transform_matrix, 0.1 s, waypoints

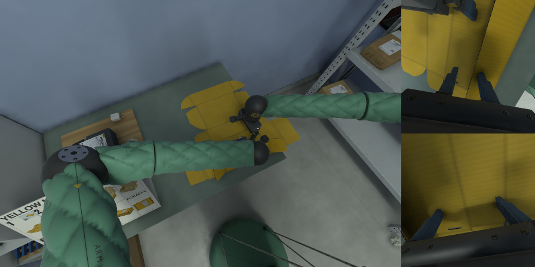R 655 -217 815, 0 1 -100, 100 0 0, 109. L 564 -105 865, 37 -2 -93, -93 4 -37, 41. Base. Camera 393 127 1655, 37 -14 -92, -43 -90 -3
right matrix: 0.005 1.000 0.000 0.655 1.000 -0.005 0.005 -0.217 0.005 0.000 -1.000 0.815; gripper: 0.109
left matrix: -0.044 -0.927 0.374 0.564 -0.999 0.040 -0.018 -0.105 0.002 -0.374 -0.927 0.865; gripper: 0.041
base: 0.000 0.000 0.000

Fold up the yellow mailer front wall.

right matrix: -0.001 1.000 0.000 0.654 1.000 0.001 0.008 -0.218 0.008 0.000 -1.000 0.809; gripper: 0.110
left matrix: -0.043 -0.925 0.377 0.564 -0.999 0.040 -0.017 -0.105 0.001 -0.377 -0.926 0.864
